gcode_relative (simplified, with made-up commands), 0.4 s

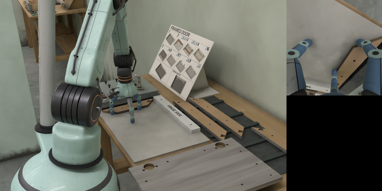R 247 348 6, 0 0 -100, 12 99 0, 124, tips 0 -70 146, 61 35 147, -60 35 147. Base. Camera -208 -932 699, 35 84 -41, 91 -41 -5

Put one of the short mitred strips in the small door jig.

G91 G1 X2.7 Y6.3 Z0.9 A0.0 B0.0 C0.0 S123.9
